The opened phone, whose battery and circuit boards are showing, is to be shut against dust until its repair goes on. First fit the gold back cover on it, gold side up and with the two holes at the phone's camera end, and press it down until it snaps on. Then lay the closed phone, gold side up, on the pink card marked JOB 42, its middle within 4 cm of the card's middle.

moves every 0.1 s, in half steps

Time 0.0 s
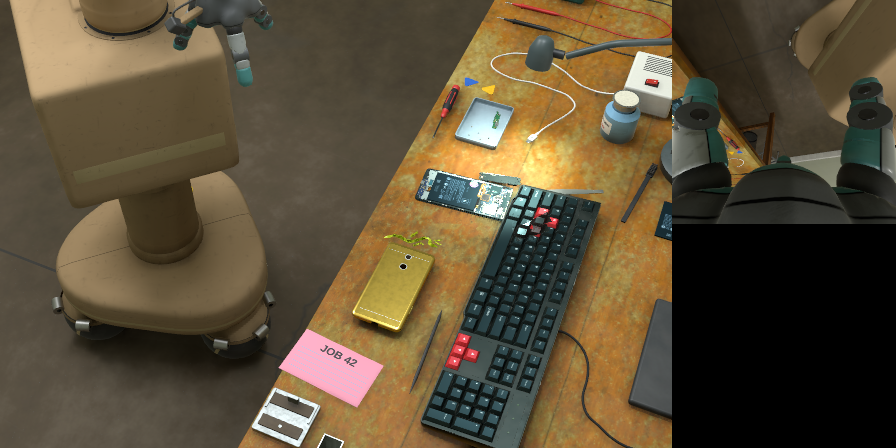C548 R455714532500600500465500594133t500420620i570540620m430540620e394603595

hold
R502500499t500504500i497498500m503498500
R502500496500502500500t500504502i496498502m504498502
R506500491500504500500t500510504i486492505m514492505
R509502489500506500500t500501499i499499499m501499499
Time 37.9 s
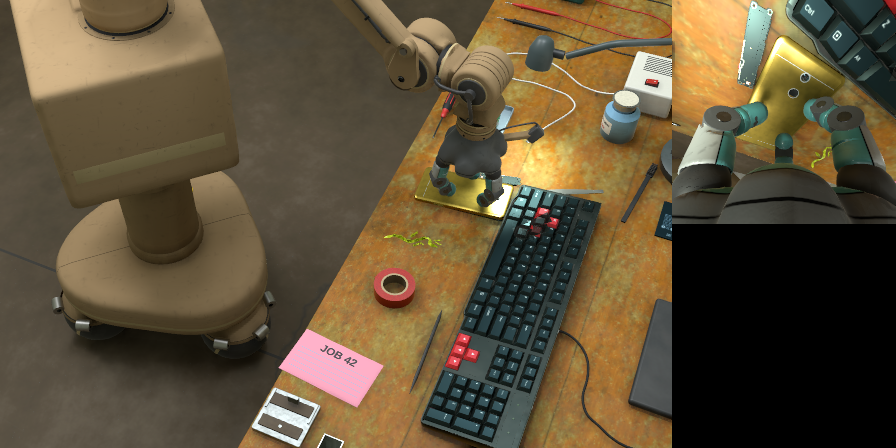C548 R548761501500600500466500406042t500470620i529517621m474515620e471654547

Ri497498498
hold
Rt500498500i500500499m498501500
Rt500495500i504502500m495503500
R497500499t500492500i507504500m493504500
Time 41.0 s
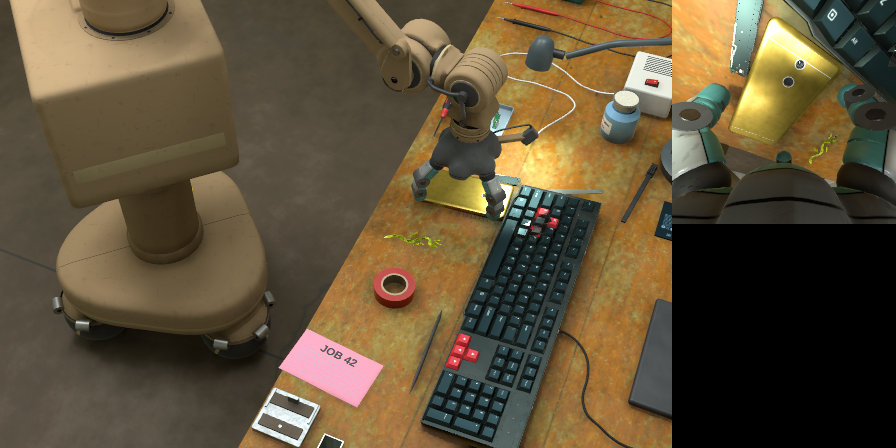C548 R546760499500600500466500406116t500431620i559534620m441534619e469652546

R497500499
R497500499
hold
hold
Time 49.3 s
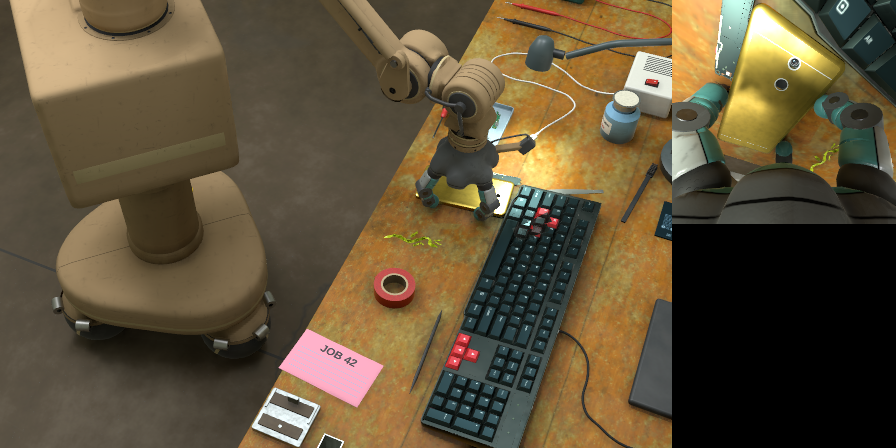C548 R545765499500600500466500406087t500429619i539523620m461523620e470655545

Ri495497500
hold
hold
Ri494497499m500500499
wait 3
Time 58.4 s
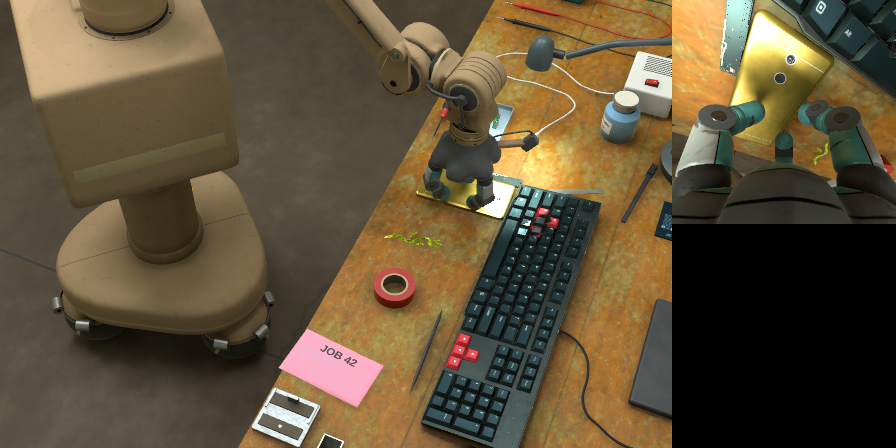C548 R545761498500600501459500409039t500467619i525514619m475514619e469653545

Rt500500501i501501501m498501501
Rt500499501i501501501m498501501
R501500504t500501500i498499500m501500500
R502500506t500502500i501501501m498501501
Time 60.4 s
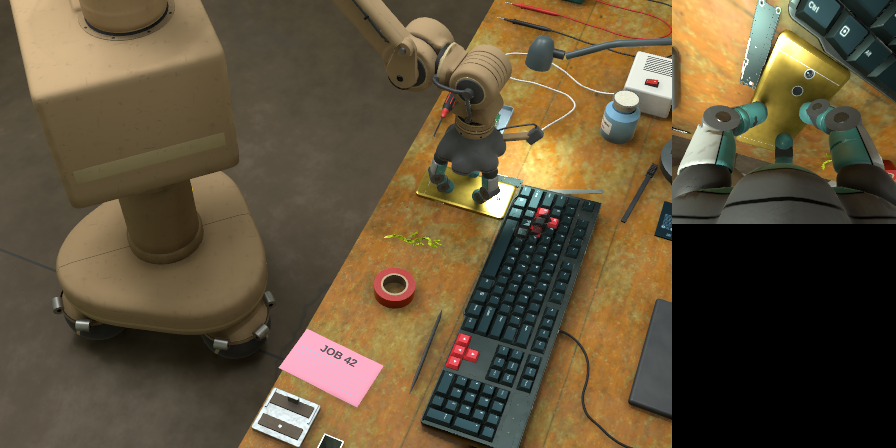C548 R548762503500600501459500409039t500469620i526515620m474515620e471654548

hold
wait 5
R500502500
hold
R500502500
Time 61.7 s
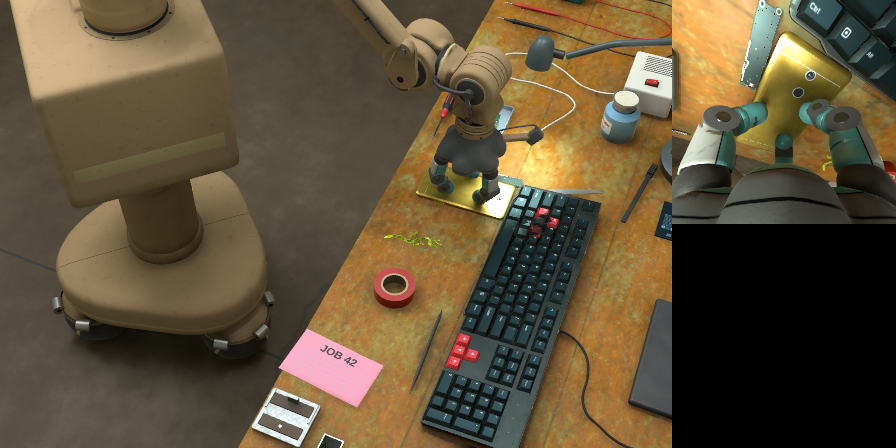C548 R548763503500600501459501409039t500470619i526515620m474515620e471654547

hold
hold
R500502500
R500506500
R500510500
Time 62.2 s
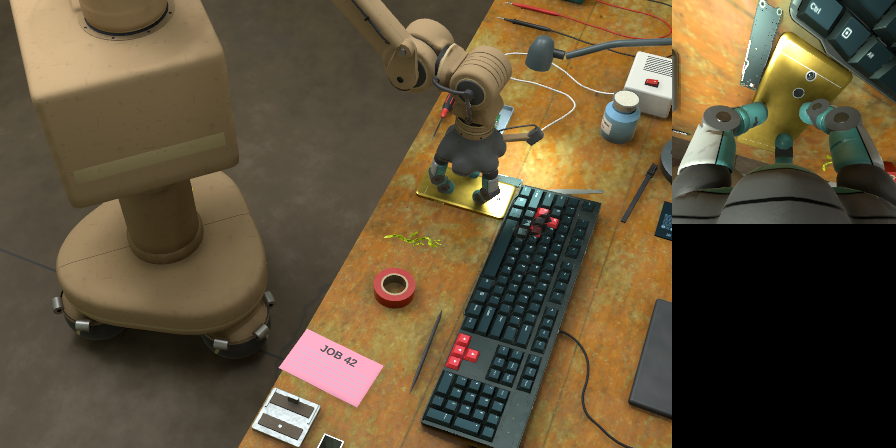C548 R548763503500600501459501409039t500470619i526515620m474515620e471654547

R499514498
R499514498t500499501
R499514498498500501500
R499516498
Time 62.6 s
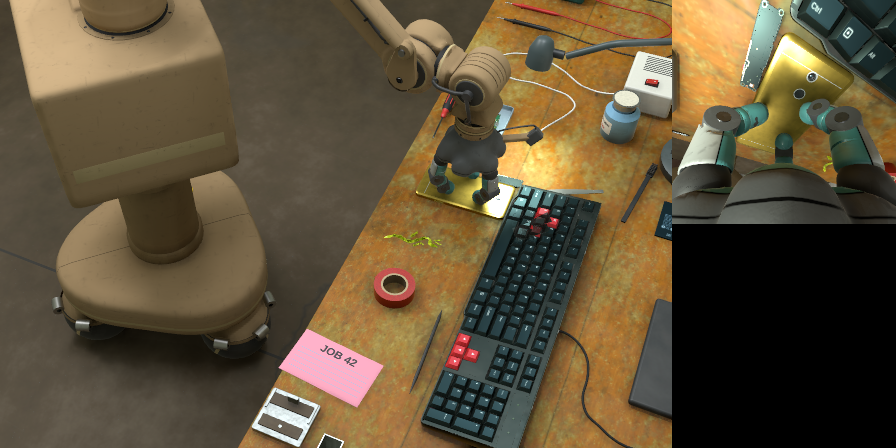C548 R548763503501600501459501409039t500470619i526515620m474515619e471654547

Rt500498501i501501500
hold
R499518498
Rt500498502
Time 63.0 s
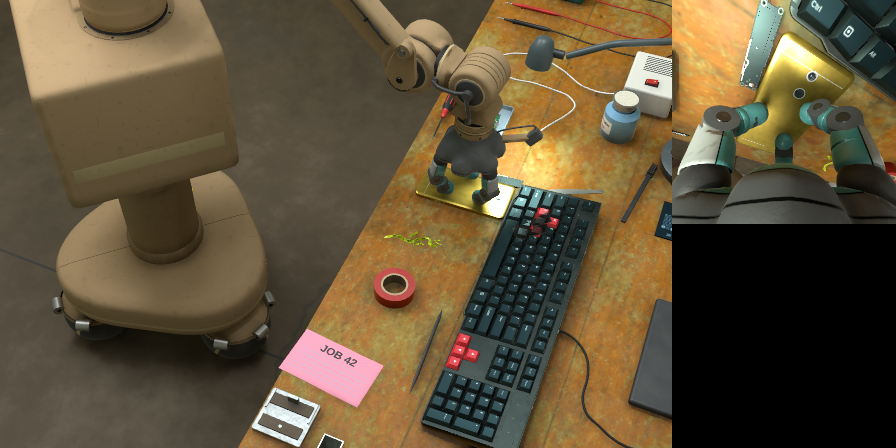C548 R548763503500600501459501409039t500470619i526515619m474515619e471654547

Rm499501501
hold
Rt500497502i501501501m498501501
hold
Rt500496502
hold
Rt500495502m497502501
Ri502501502m497502502
hold
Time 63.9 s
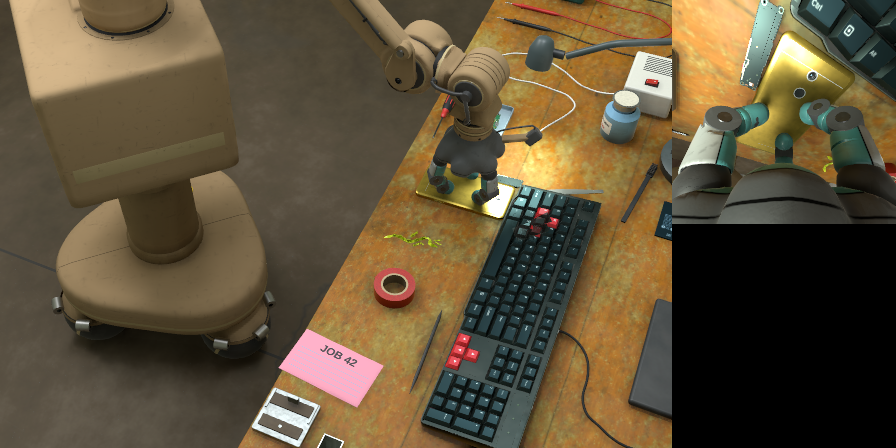C548 R548763503501600501459501409038t500471619i526515619m475515619e471654547

Rt500494503
hold
Rm496502502
Rt500493503
R502516499
R502514499i503502502
R502510499m496503502
R500506500t500492502
R500502500
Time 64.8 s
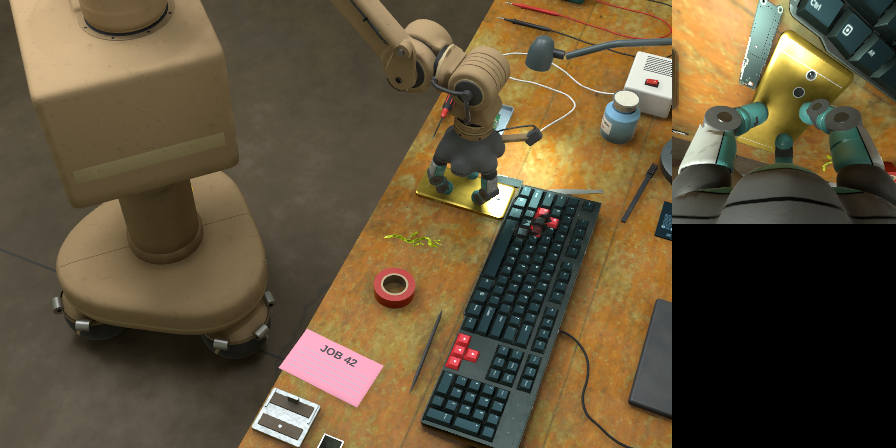C548 R548763503500600500459501409040t500469620i526515620m473515620e471654547

R501498502m496502502
R501494502i503502501
R500492500
Rt500503499i499499499m501499499
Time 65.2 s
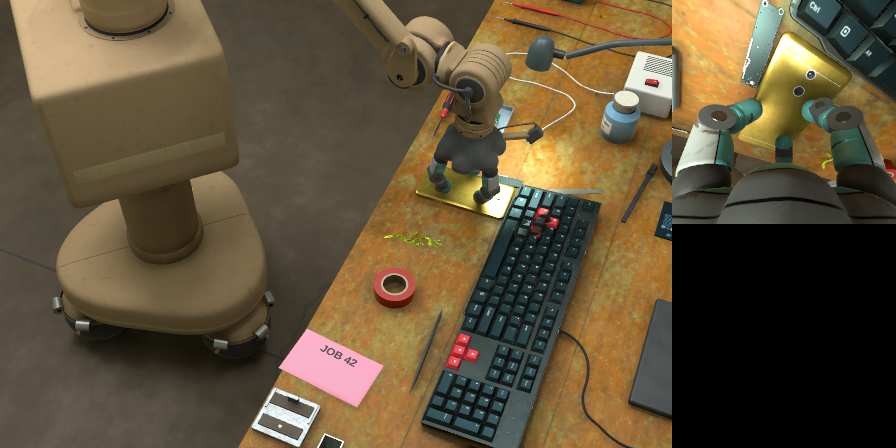C548 R548762503500600500459500409048t500463621i529517621m470517621e471653548

R500496500t500506499m503498499
Rm503498499
R500498500t500503499m502499499
hold
Rt500501499
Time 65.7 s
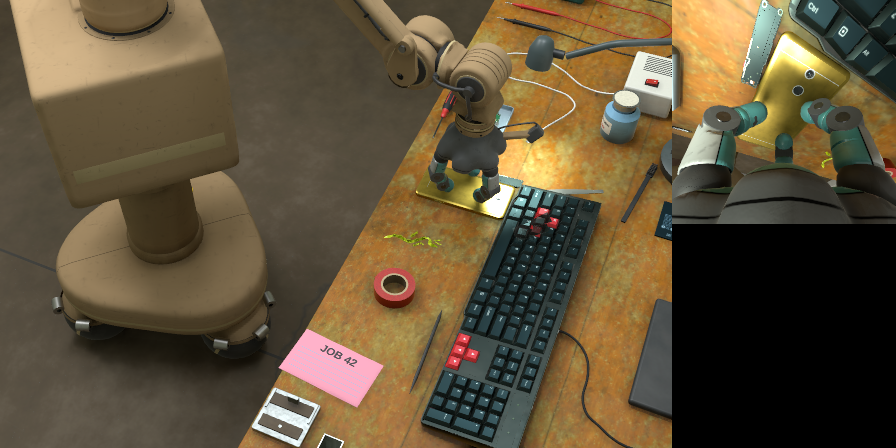C548 R548761503500600500459500409041t500469620i527516620m473515620e471653548

Rt500493499i503502499m497502499
Rt500485504
Rt500485504
Rt500485503i504502500m496502500
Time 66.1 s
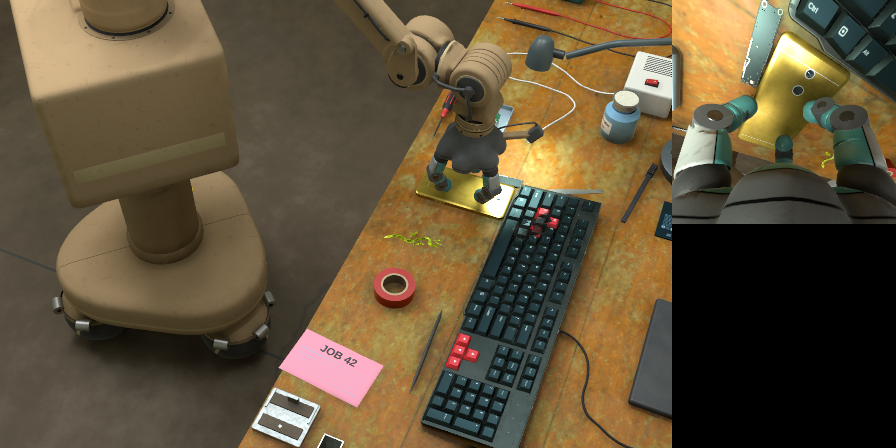C548 R548761503500600500459500409054t500456623i530517619m471517619e471653548

Rt500484501i504503500m496502500
Rt500484500i505503500m496503500
Rt500484499i505503500m495503500
Rt500484498i505503501m495503501
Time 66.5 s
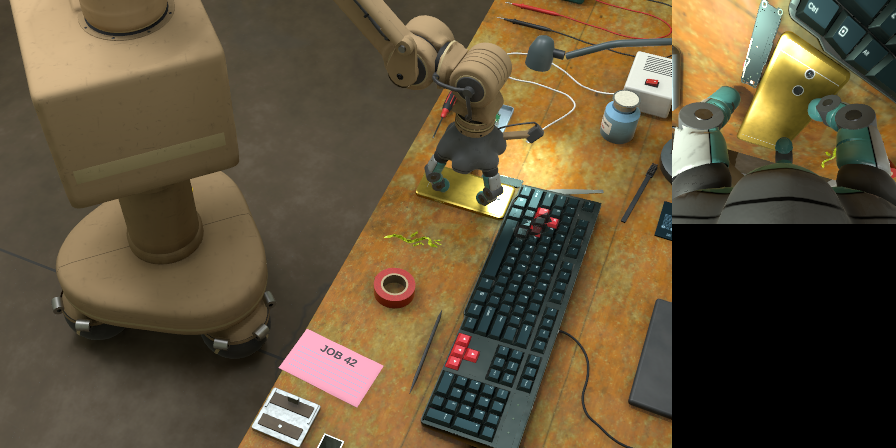C548 R548761503500600500459500409074t500437623i535520619m466520619e471653548

Rt500485497i505503501m495503501
Rt500488497i505503500m495503500
Ri505503500m495503500
Ri505503500m495503500
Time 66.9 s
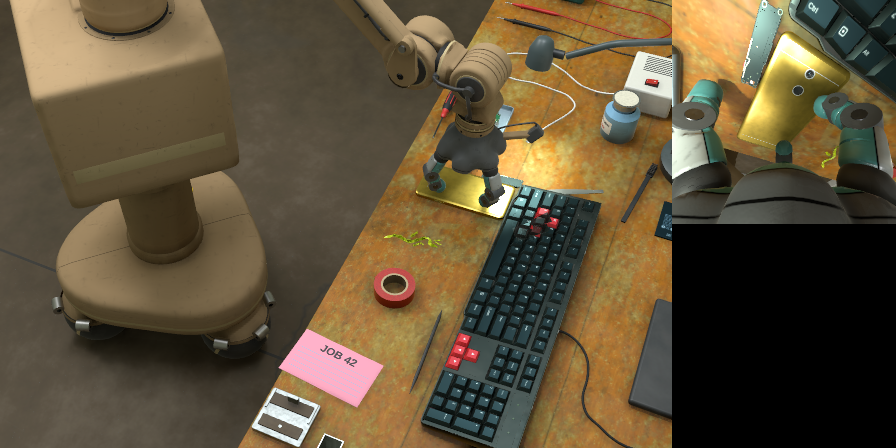C548 R548761503500600500459500409091t500424620i540523620m461523620e471653548

Ri503502500
hold
hold
R499498498
hold
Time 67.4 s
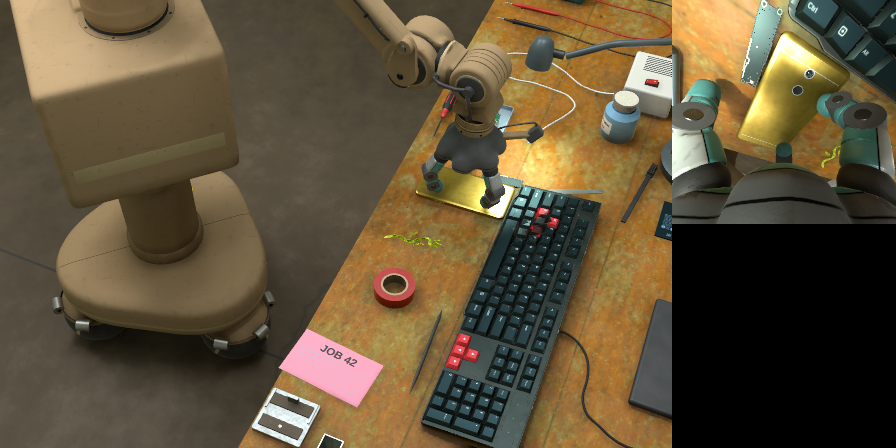C548 R548761503500600500459500409095t500423620i542524620m458524620e471653548

R498500497
R497500495
R495500493
R495498493
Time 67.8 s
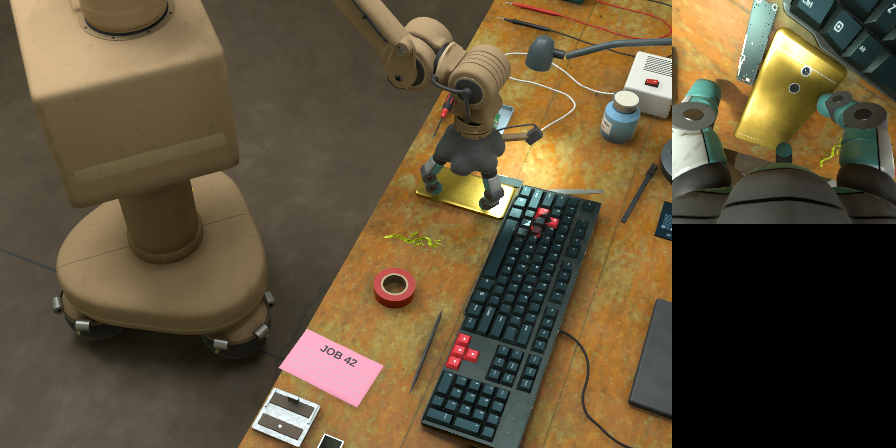C548 R547761502500600500459500409095t500423620i542524620m458524620e470653547

R495500493498498501500
R497500492
R497500492
R494498492
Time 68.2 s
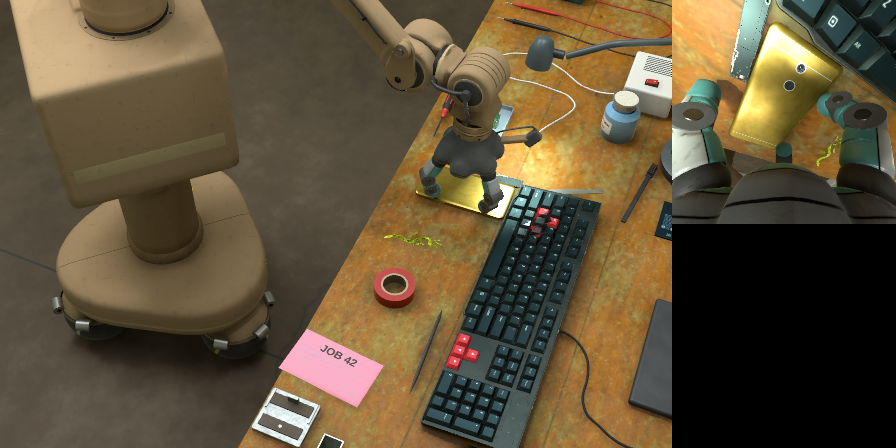C548 R547761500499600500460499408095t500423620i542524620m458524620e470653547

R494498492
R497500492
R497500492
R495500493498498501500
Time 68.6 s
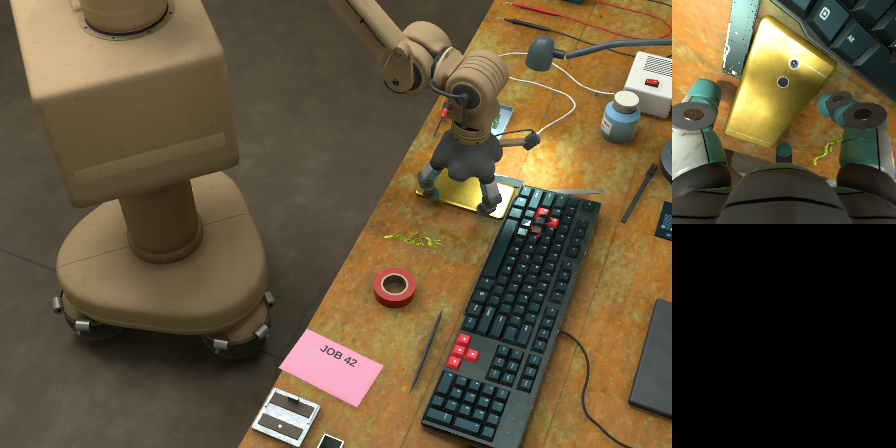C548 R546761499499600499460499408095t500423620i542524620m458524620e470653546

R497500495
R498500497
R498500497
hold
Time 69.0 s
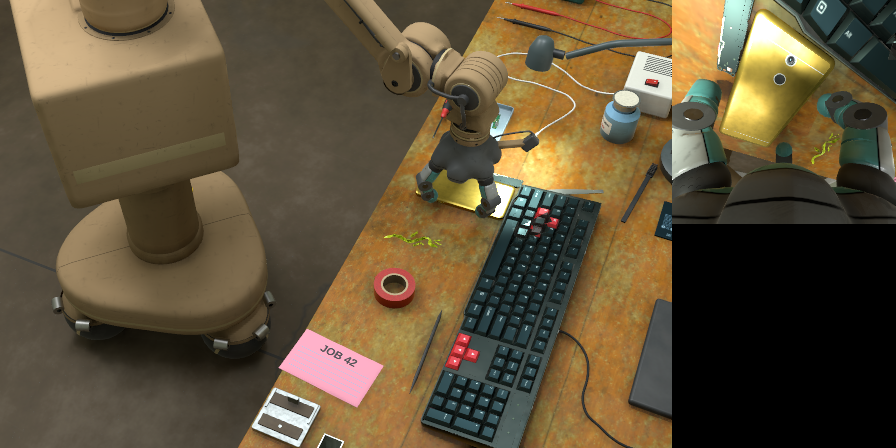C548 R545762498499600499461499408095t500423620i542524620m458524620e470653546

R499498498
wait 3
R500500500
R500502500
R500504500
R498508501
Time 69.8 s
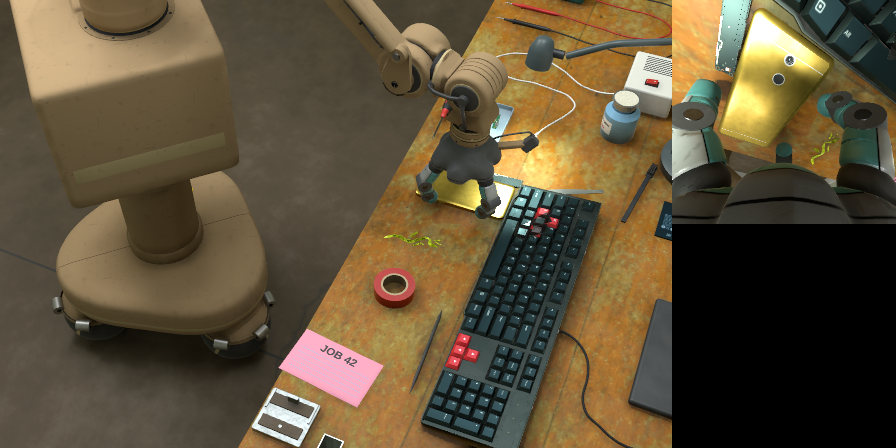C548 R545762498499600499461498408095t500423620i542524620m458524620e470654545

R498508501
R500508500
R500506500
R500506500
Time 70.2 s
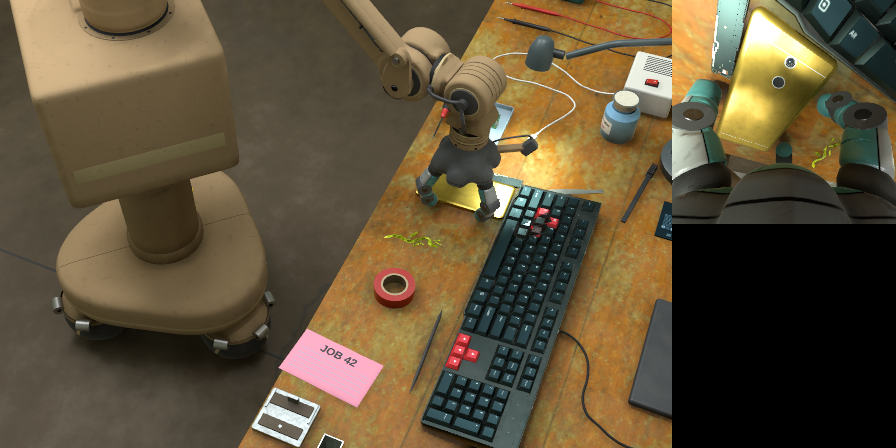C548 R545764498499600499461498408095t500423620i542524620m458524620e470655545

hold
R499502498
R499502498
hold
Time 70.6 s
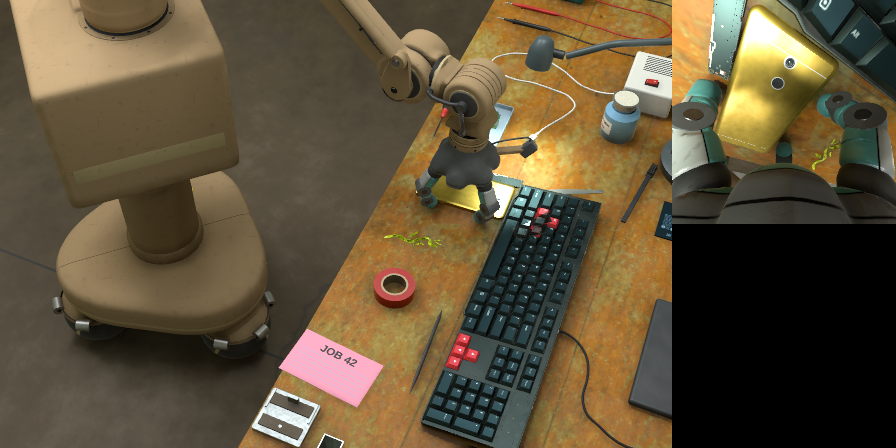C548 R545765498499600499461498408095t500423620i542524620m458524620e470655545

hold
R500500500
R500502500
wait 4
Ri501500500
hold
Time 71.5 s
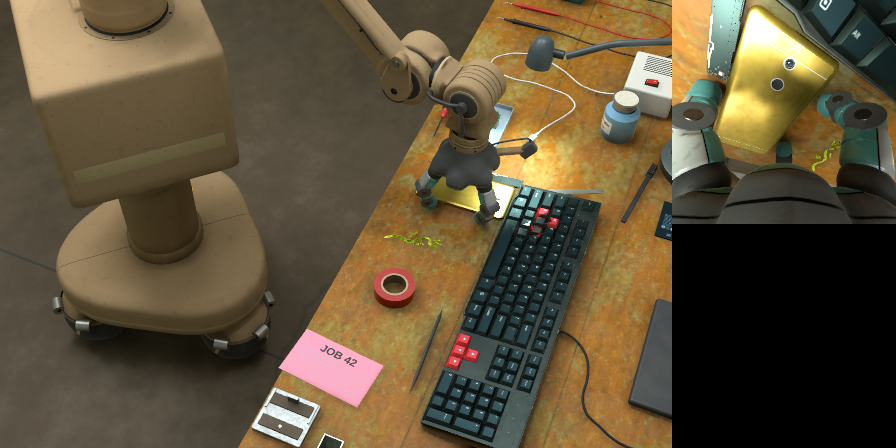C548 R545765498499600499461498408095t500423620i542525620m458524620e470656545

Ri501501500
hold
Rt500503500i499499500m504497500
Ri496498501
Rt500503500m504497500
Rt500504500m504497500
R498500501500500500500m504497500
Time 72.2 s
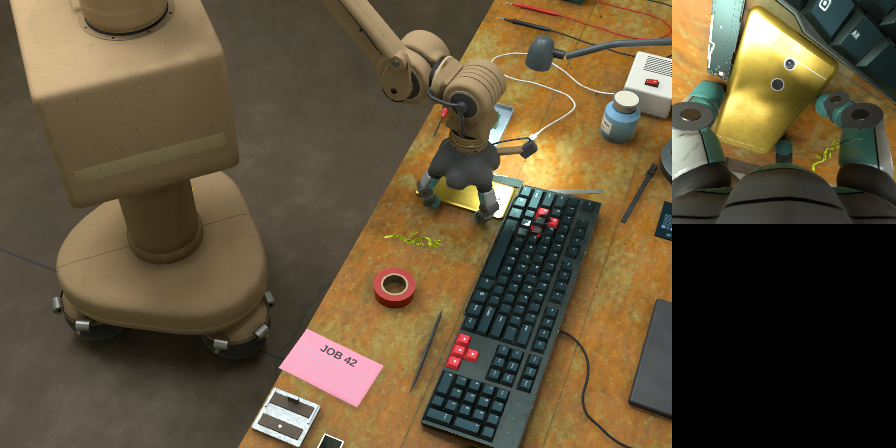C548 R545765498499600499461498408089t500426620i541523620m462522620e470656545

Rt500504500m505497500
Rt500504500
Rt500505500m505497500
Rt500507500
Rt500509501m506497499
Rt500512501m507496498
Rt500515502
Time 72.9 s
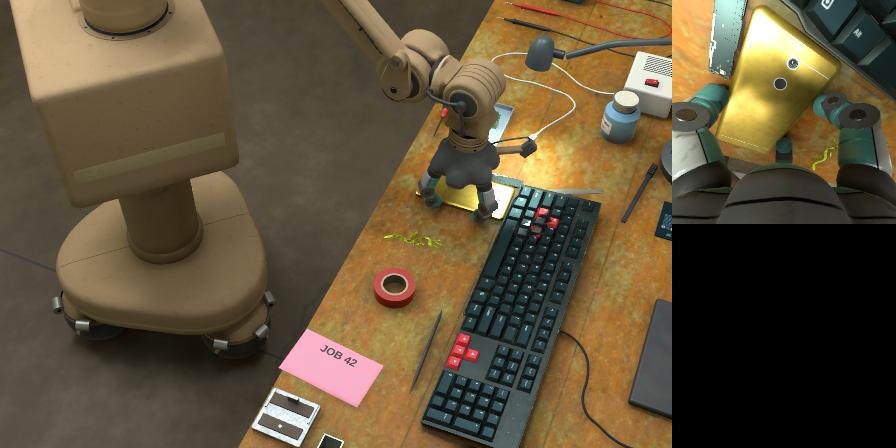C548 R545765498499600499461498408082t500431619i539523621m465520621e470655545

hold
Rt500505501
Rt500506501i498499500
R502506499t500508500
Rt500511501
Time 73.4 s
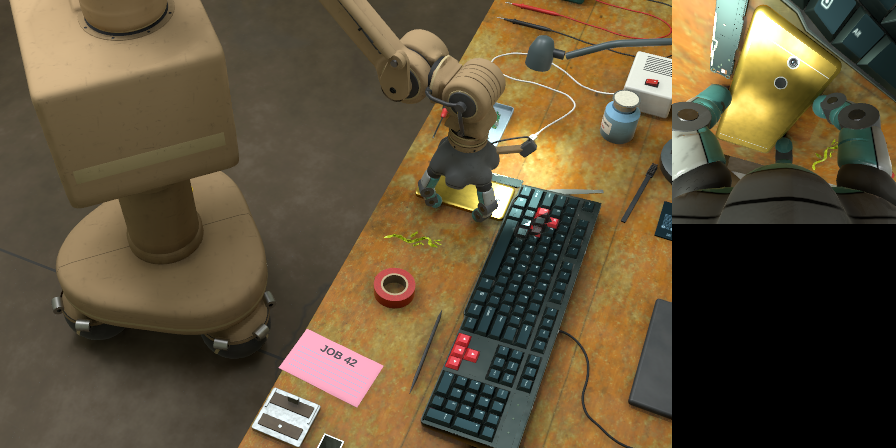C548 R545764498499600500461499408079t500433619i538522621m466520621e470655545

R502508499t500513500
Rt500514501i498499500m505497498
hold
hold
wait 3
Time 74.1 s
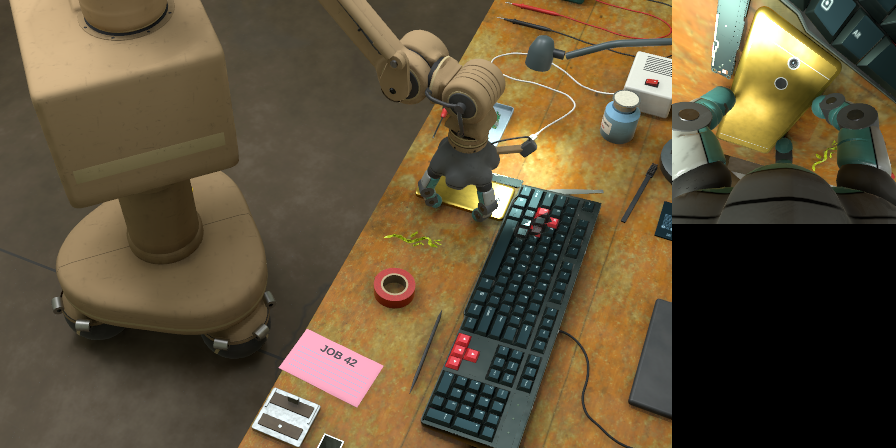C548 R545764498500600500461500408077t500436619i538522621m465520621e470655545

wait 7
Rt500498501
Rt500497501
Rt500504503
Rt500504503
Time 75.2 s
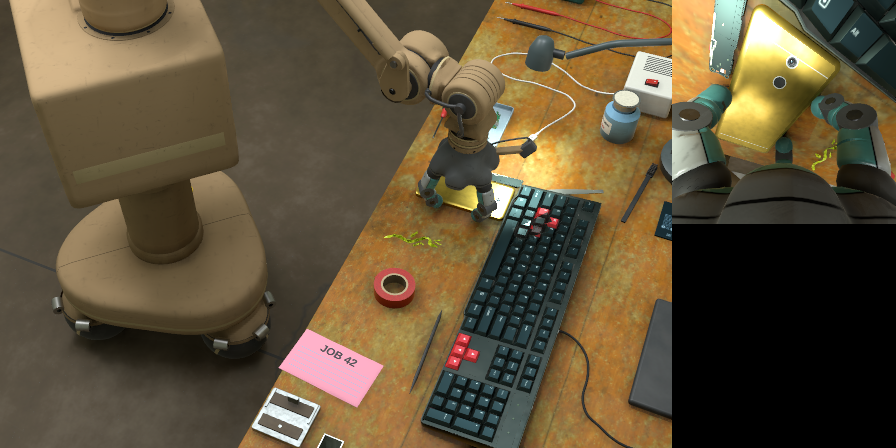C548 R545764498500600500461500408078t500433620i537521621m467519620e470656545

Rt500504503
Rt500504503i498499500
hold
Rt500503502i497498500
hold
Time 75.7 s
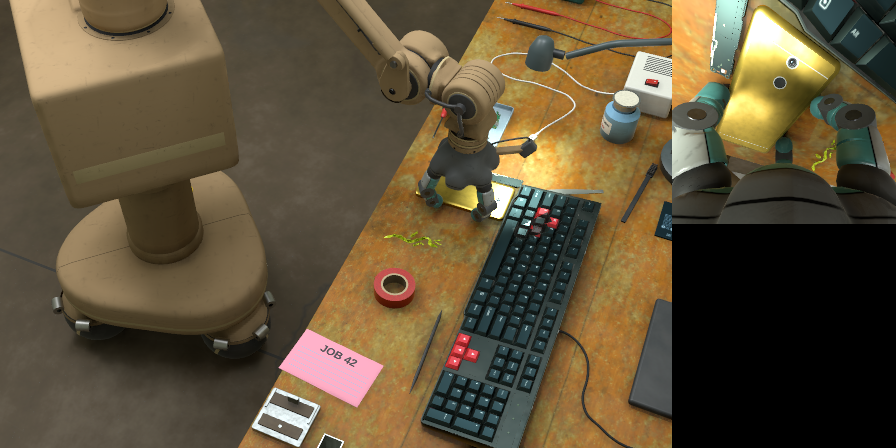C548 R545764498500600500461500408079t500430622i536521621m467519620e470656545

hold
hold
Rt500489497
Rt500487495
R501506502t500485493
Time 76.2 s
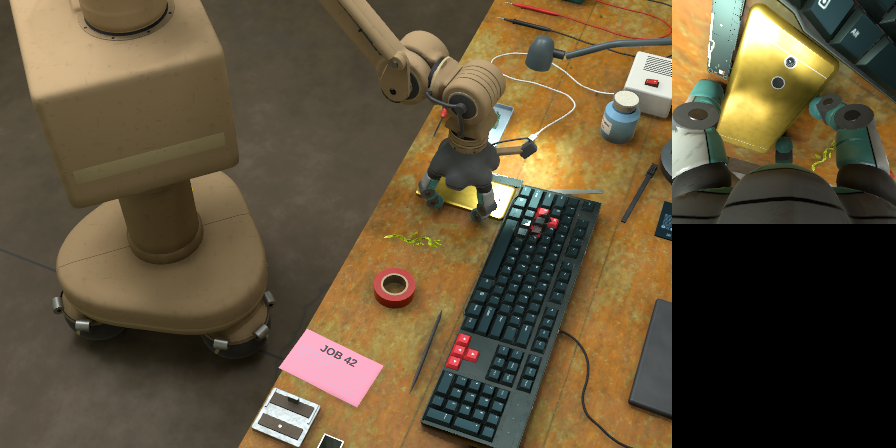C548 R545765497500600499461499408082t500422620i535520621m469518619e470656545

Rt500493497
R499502503t500501501
Rt500505503
Rt500505502i499499500
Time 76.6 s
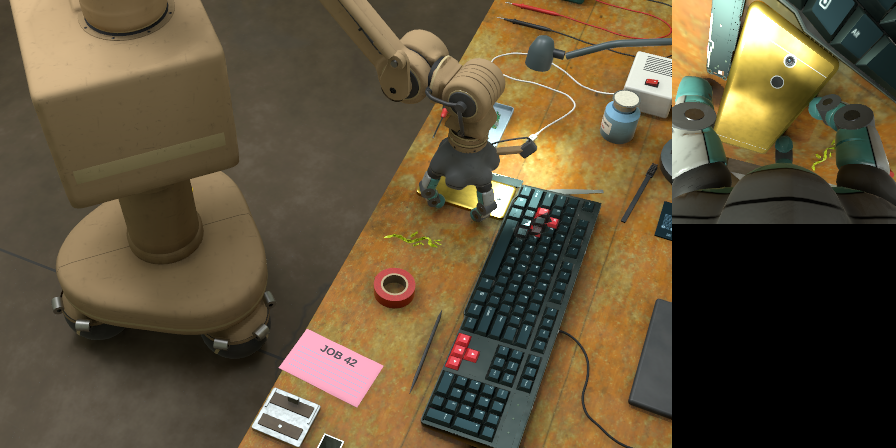C548 R545765498500600498460498408085t500417618i535520621m470518619e470655545

Rt500503501m501500500
R500500500500500500500
Rm500499500
Ri500499500
Ri499500500m501499499
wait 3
R500502500
Rm500500501
hold
R500504500
hold
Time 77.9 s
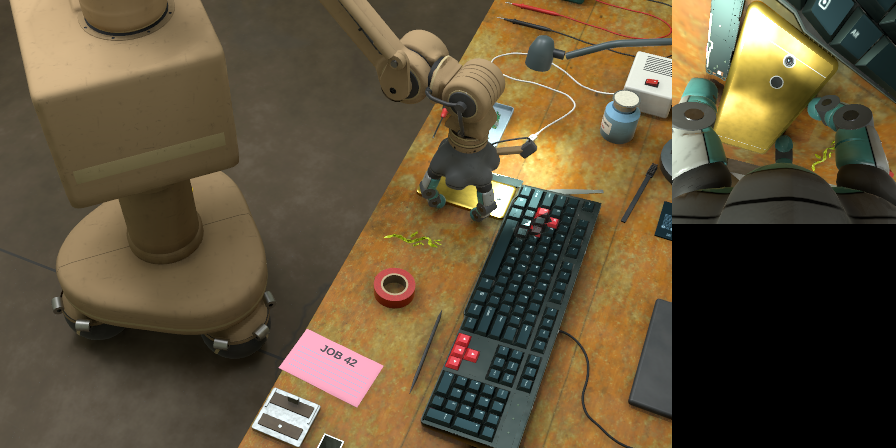C548 R545765497500600498461498408081t500420619i534519621m470517619e470655545

R500500500m499500500
hold
hold
Ri499499500m501500499
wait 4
R498500501
R498498501498500501500
R499498498
R499498498497500499500
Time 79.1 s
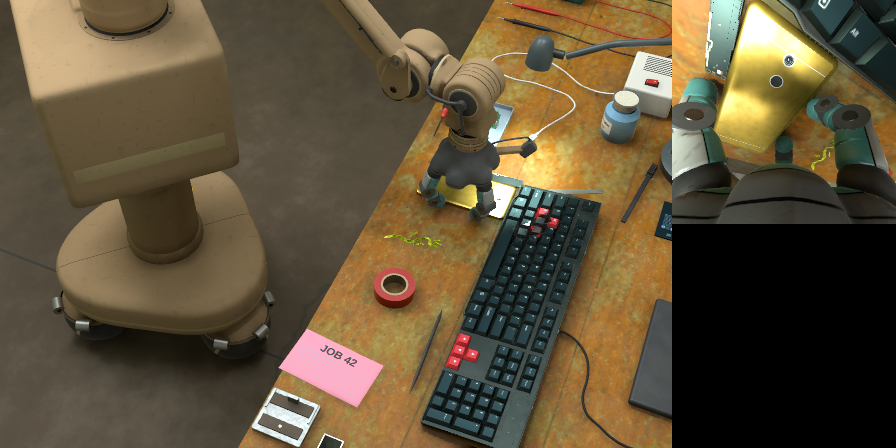C548 R545765497499600497461497408080t500420619i533519621m471517618e470655545

R498498497497500499500t500501500
hold
R499500498498500501500
hold
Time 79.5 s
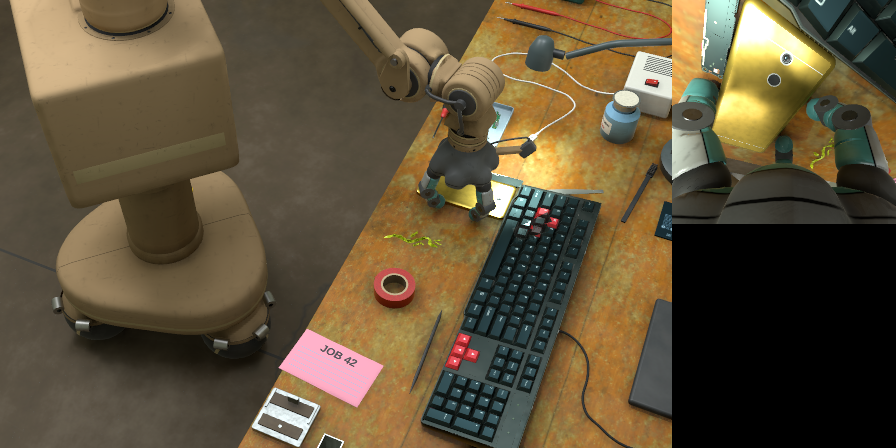C548 R545765497499600496461496408080t500421619i533519621m471517618e470655545

Rt500501501
R500500500t500503502
R500502500t500504503
Rt500505503
Rt500504502
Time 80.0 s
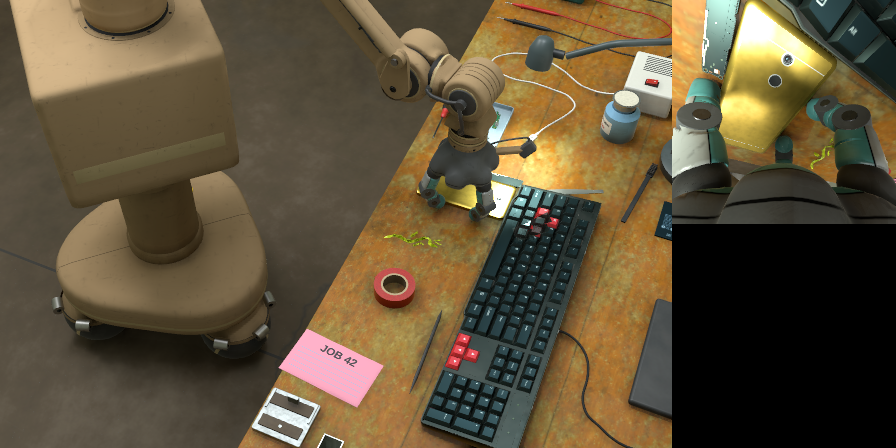C548 R545765497499600496461496408079t500422621i533519621m471517618e470655545

R500500500
Rt500500499
Rt500496497
hold
Rt500496497
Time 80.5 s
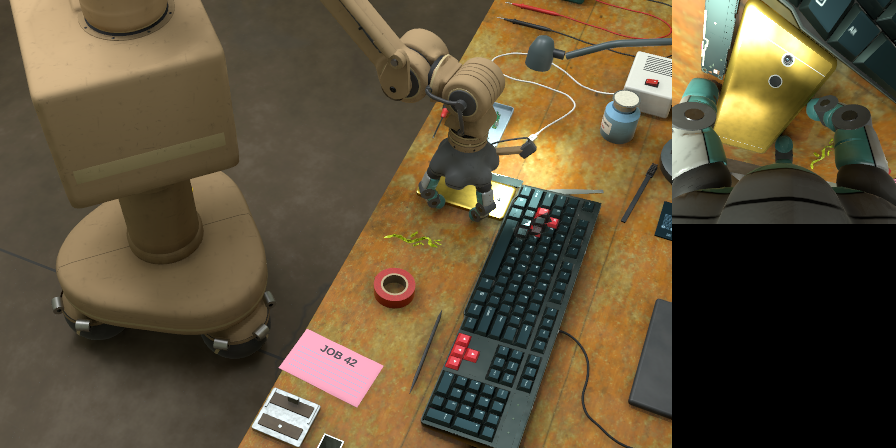C548 R545765497499600496461496408080t500420619i533519621m471517618e470655545

Rt500499499
Rt500502501i503502499m495503501
R499498498
Rt500502502i503502499m494503501
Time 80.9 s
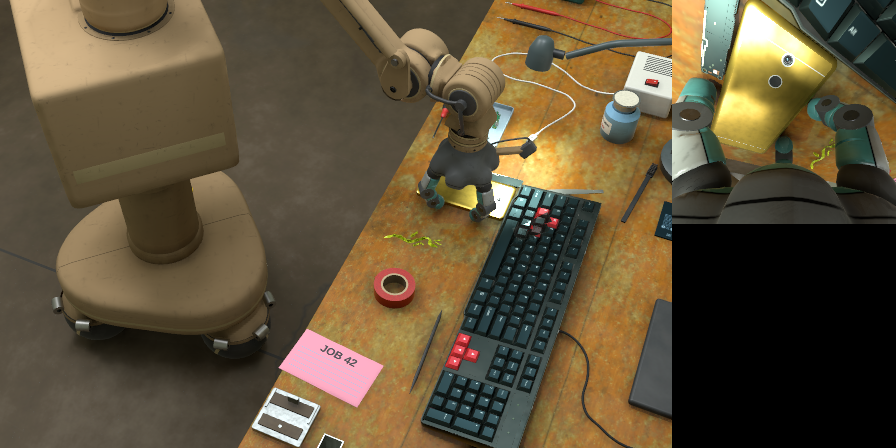C548 R545765497499600496461496408083t500420619i534520620m468518619e470655545

Ri504502500m495503501
Rt500501501i505503500m495503501
Ri505503500m495503501
Rt500502501m495503500
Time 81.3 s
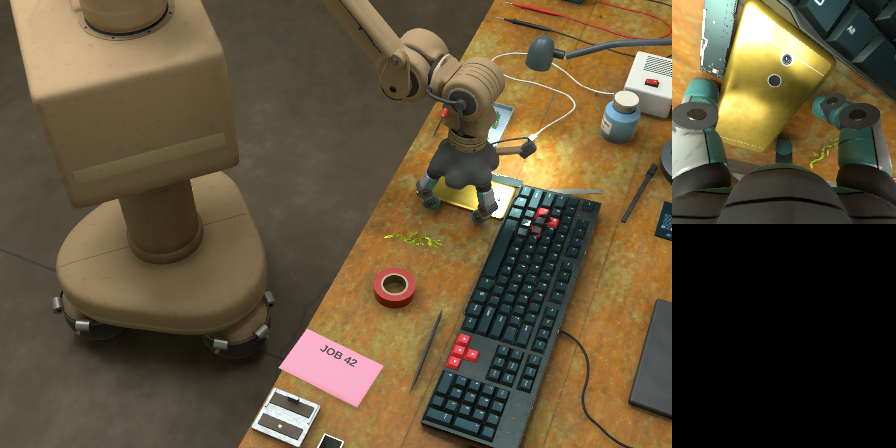C548 R545765497499600496461496408090t500421620i539522620m463522620e470655545

hold
Rt500503501
R500500500t500503500
Rt500502500
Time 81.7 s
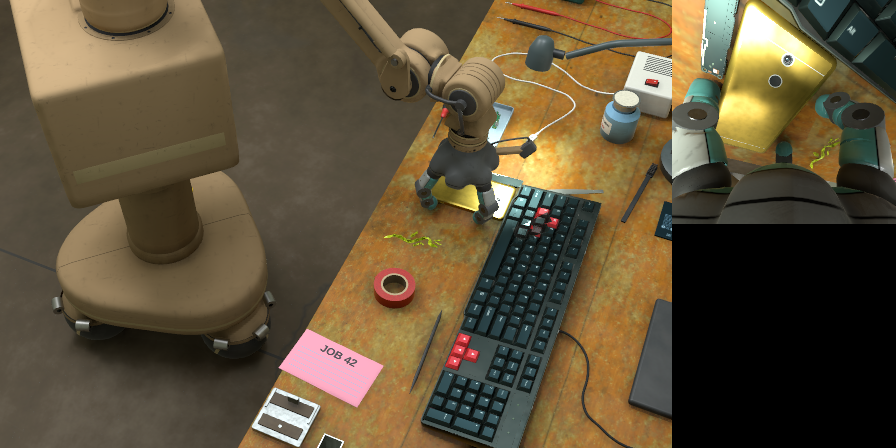C548 R545765497499600496461496408093t500422620i541523620m459523620e470655545

hold
Rt500499500
Rt500498500
Rt500499500
R498498501
R499496503498500501500t500499500
R499496503
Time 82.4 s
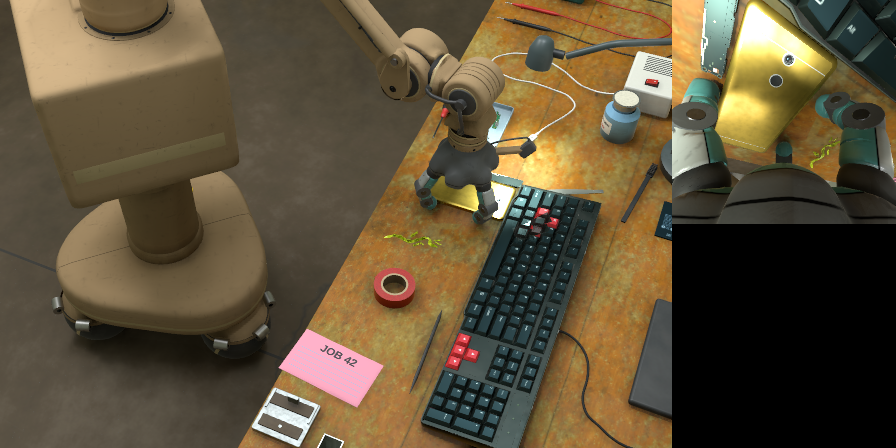C548 R545764497499600495461495408095t500421620i541523620m459524620e470655546

R499496503498500501500t500500501
Rt500501500
hold
Rt500499499
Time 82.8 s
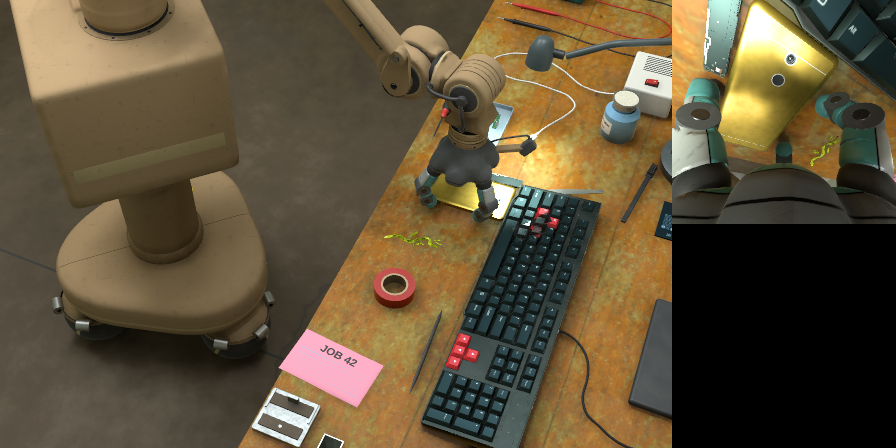C548 R545764497498600495461494408094t500421620i541523620m459524620e470654546

Rt500500499
hold
Rt500500499
Rt500501499
Rt500502500
Rt500504500
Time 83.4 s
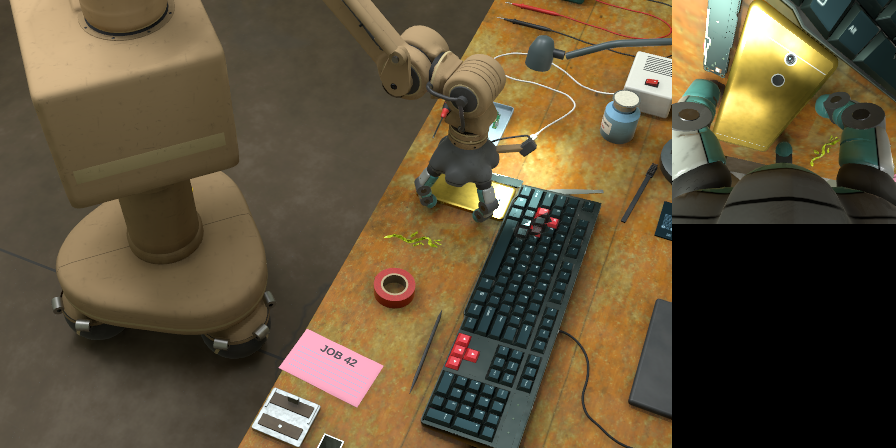C548 R545764497498600495461494408094t500423619i541523620m459524620e470654546

Rt500505501
Rt500505501
Rt500505501
Rt500506501
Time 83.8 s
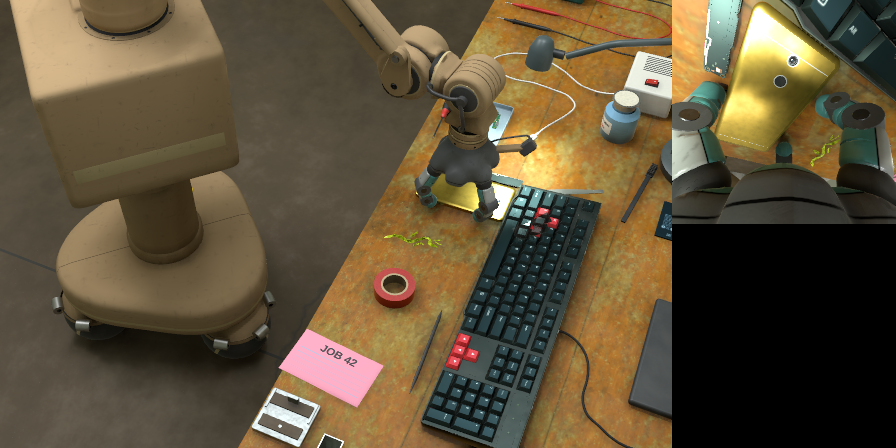C548 R545764497498600495461494408090t500428620i541523620m459524620e470654546

Rt500505500
Rt500504500
hold
Rt500499500
Rt500496499
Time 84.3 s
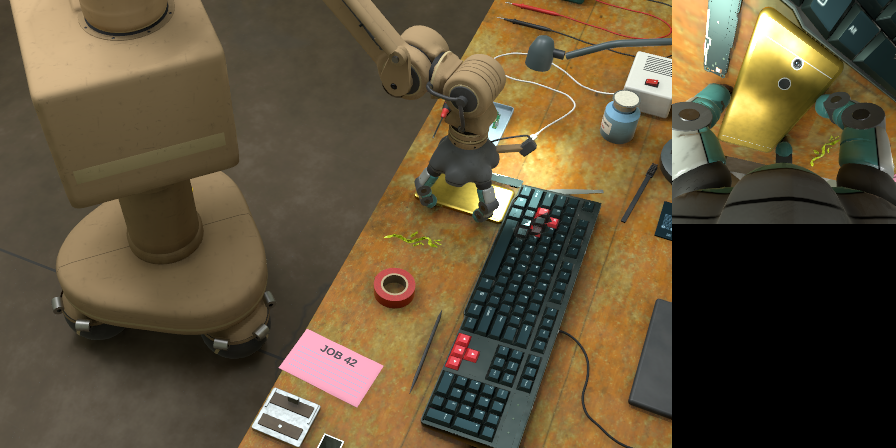C548 R545764497498600495461494408088t500431620i541523620m459524620e470654546

Rt500494499
Rt500496500
R500500500t500499500
Rt500502501
R500502500
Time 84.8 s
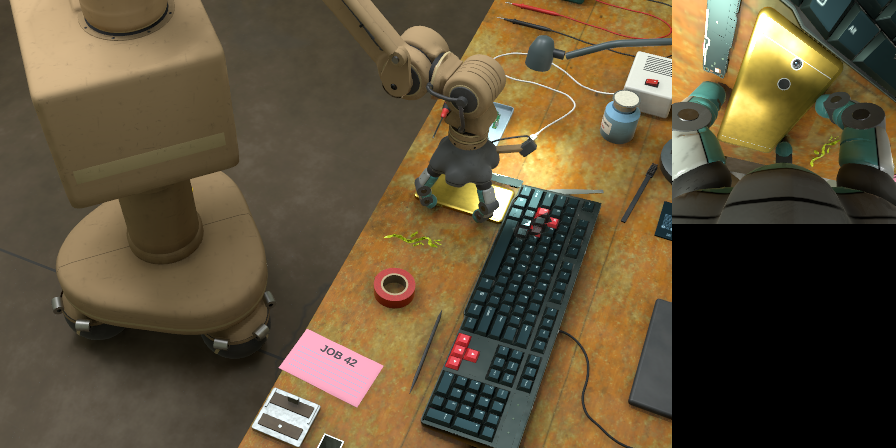C548 R545764497498600495461494408090t500428620i541523620m459524620e470654546

Rt500501500
hold
R498500501
R498502501
Ri501500500
R500502500
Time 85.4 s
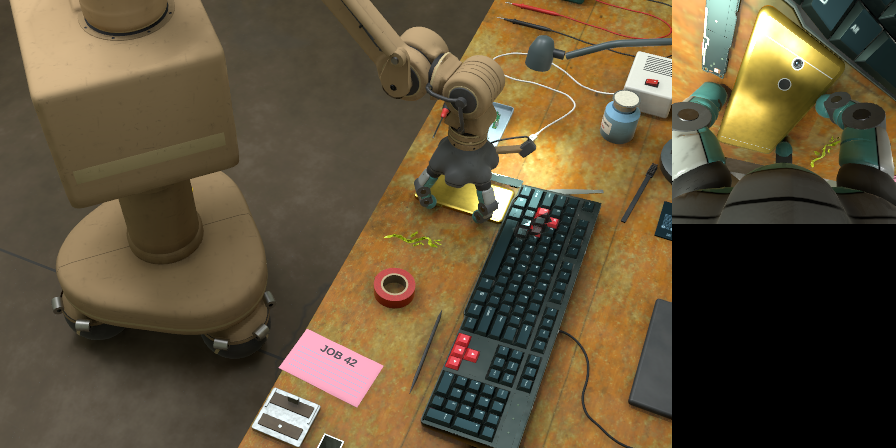C548 R545765497498600495461494408090t500428619i541524620m459524619e470655546

hold
R500502500t500501501
R500500500
Ri499500500m500500501
R500500500
hold
Rt500500499m500500499
hold
Ri497498501m503498501
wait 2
Ri499499500m501499500
hold
Ri500499500m500499500
Ri500499500m500499500
Ri500499500m499499500
hold
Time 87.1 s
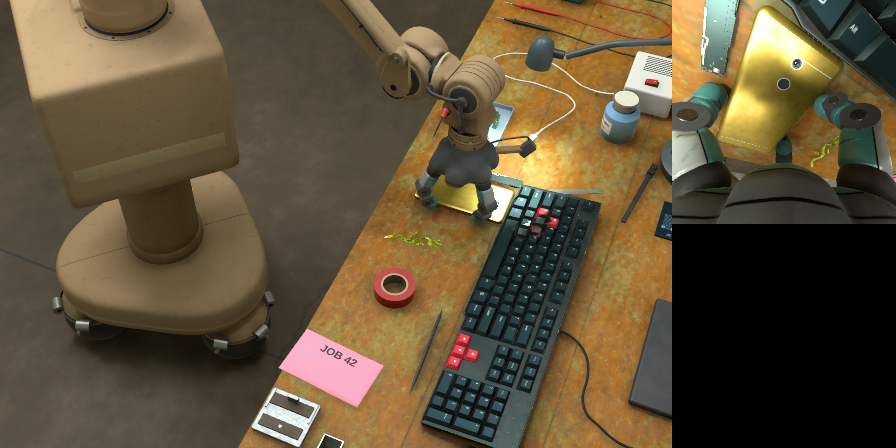C548 R545764497498600494461494408088t500429619i540523621m460523621e470655546

R500500500500500500500
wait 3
R499500498
R499502498
R498502497
hold
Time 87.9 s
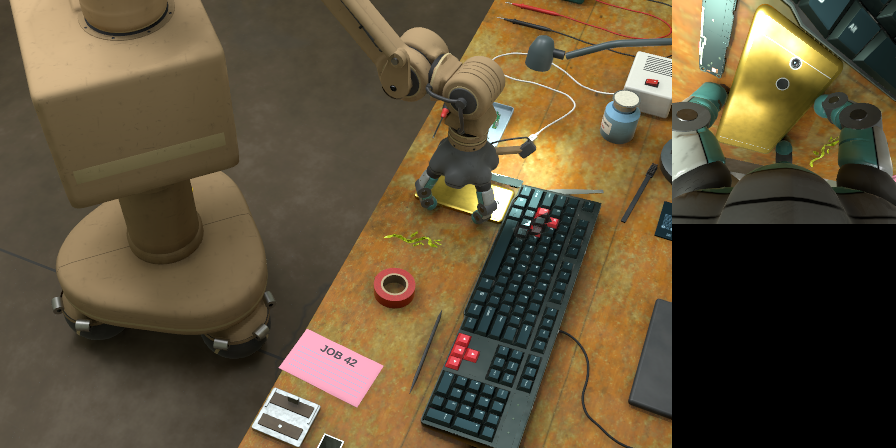C548 R545765497498600494461494408088t500428619i540523620m460523621e470655546

Rt500500501i499499500m501499500
Rt500501502
Rt500502502
hold
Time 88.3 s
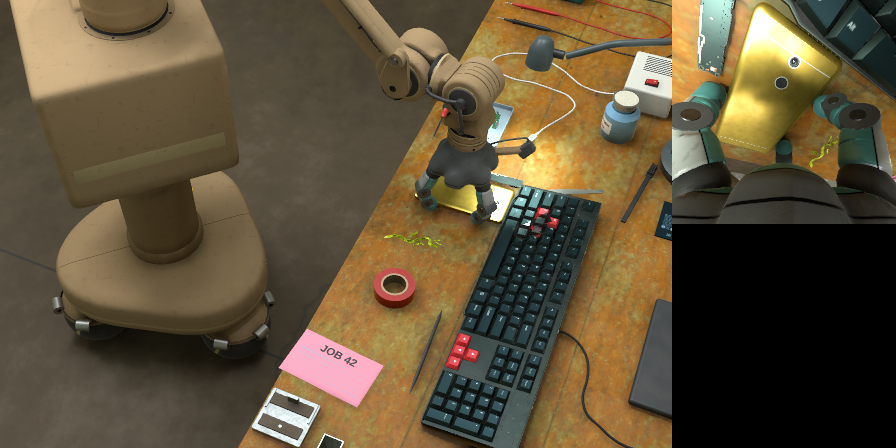C548 R544765497498600495460495408087t500428620i539522620m461522621e470655546

R500502500t500503501
R500500500500500500500t500503500
Rt500502499
Rt500500498
Ri499499500
